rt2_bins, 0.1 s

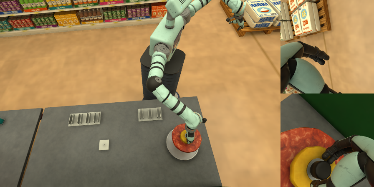R 404 -606 1058, -13 31 -94, 37 -87 -34, 42, tips 12 13 104, 20 67 105, 5 67 105. L 437 343 1239, -28 53 -80, -93 6 36, 75, tips 13 4 104, 20 -83 106, 5 -83 105. Base. Camera 303 -954 2051, -28 43 -86, 89 46 -6

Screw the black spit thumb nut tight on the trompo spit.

0 127 128 128 130 129 136 144 128 132 128 128 124 128 128 125 128 128 128 128 128 128 128 19 128 128 128 128 128 128 128 128 128 128 128 128
